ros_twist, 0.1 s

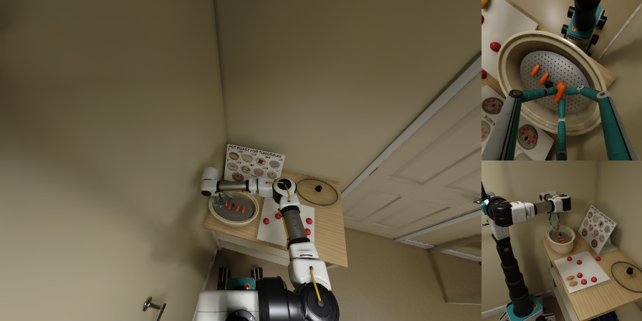R 503 94 167, -7 -20 -98, 15 97 -21, 17, tips 0 -16 199, 11 7 198, -14 8 198. Base. Camera 51 -4 1195, 61 0 -79, 0 -100 0

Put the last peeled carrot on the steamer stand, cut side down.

twist: {linear: {x: 0.024, y: 0.019, z: -0.154}, angular: {x: -0.05, y: 0.03, z: -0.10}}
gripper: {position: 0.002}
thumb: {thumb_x: 0.000, thumb_y: 0.000, thumb_z: 0.000}
index: {index_x: 0.000, index_y: 0.000, index_z: 0.000}
middle: {middle_x: 0.010, middle_y: 0.000, middle_z: 0.000}
cmd_vel: {linear: {x: 0.000, y: 0.000}, angular: {z: 0.00}}
